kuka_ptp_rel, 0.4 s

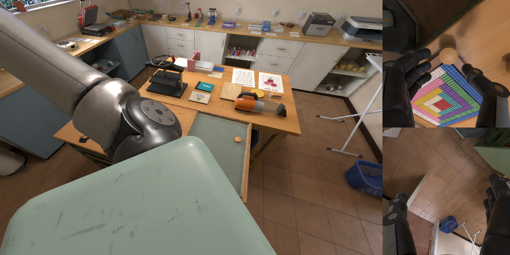R joints -3 134 20 124 -72 43 50, 389 -358 443, 0 0 -100, 0 100 0, 126, tips 0 -75 145, 23 74 147, 0 74 147, -23 74 147. L joints 50 135 -138 105 -12 14 -31, -140 604 85, 1 -4 -100, -7 100 -4, 50, tips 0 35 145, 23 -33 146, 0 -32 146, -23 -33 146. Torso joints 870. Base. Head 64 52. Camera 84 67 731, 27 55 -79, 90 -44 0

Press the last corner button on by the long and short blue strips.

R: PTP_REL {A1 -0.06, A2 0.01, A3 -0.07, A4 -0.13, A5 -0.01, A6 0.00, A7 -0.14}
L: PTP_REL {A1 -0.45, A2 0.29, A3 1.80, A4 2.24, A5 -1.27, A6 -1.69, A7 0.29}
L: GRIP(51.4)
L: SET_thumb({thumb_x 0.0, thumb_y -0.9, thumb_z 0.0})
